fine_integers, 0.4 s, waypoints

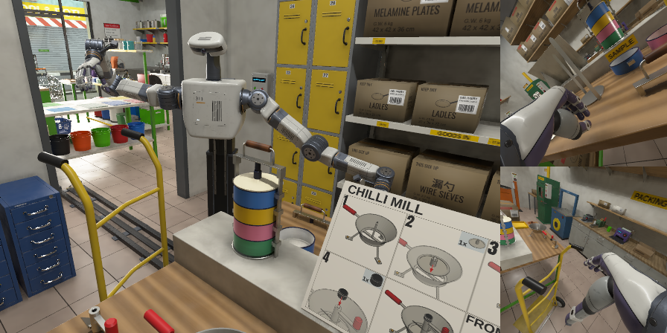R 385 -384 482, 20 36 -91, 98 -4 20, 96, tips 15 -12 123, 21 106 124, 4 106 125, -13 107 122, -28 104 102. L 484 698 51, 49 -17 -85, -81 28 -52, 6, tips 15 -36 124, 21 -57 125, 4 -58 126, -13 -58 122, -27 -60 109. Base. Camera 1577 409 638, -93 -14 -34, -15 99 2
38453,-38425,48215,-20974,-20859,-6192,9600,1497,-1196,12309,2109,10565,12424,397,10618,12530,-1252,10668,12163,-2809,10438,10222,48438,69777,5090,-15972,22470,-6318,579,1452,-3643,12416,2085,-5691,12512,405,-5752,12558,-1253,-5818,12187,-2748,-5979,10939,0,0,0

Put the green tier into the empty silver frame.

38437,-38435,48178,-20966,-20861,-6158,9600,1493,-1193,12310,2113,10562,12425,394,10616,12531,-1256,10666,12164,-2811,10435,10223,48425,69787,5104,-15968,22444,-6328,578,1450,-3674,12369,2108,-5737,12502,407,-5788,12501,-1254,-5812,12188,-2742,-5975,10940,745,1238,-1037
